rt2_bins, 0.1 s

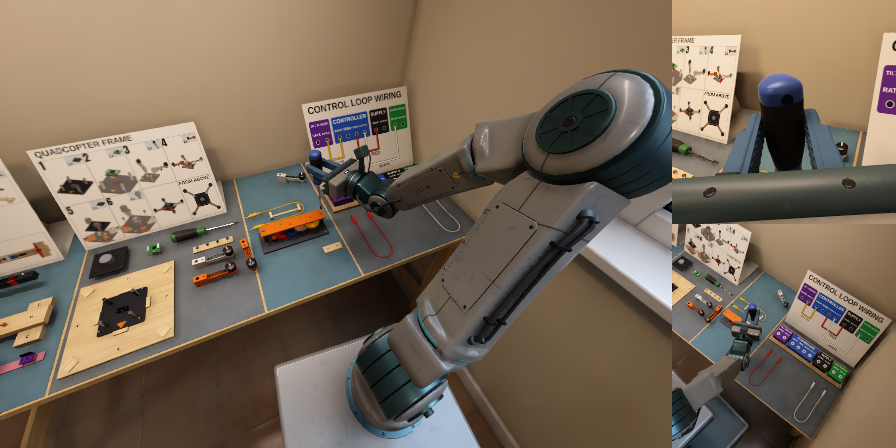R 552 10 241, 85 52 -7, 52 -85 1, 33. Base. Camera -1 126 643, 63 -19 -75, -29 -96 0

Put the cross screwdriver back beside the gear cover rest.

0 133 133 138 122 136 133 201 128 128 128
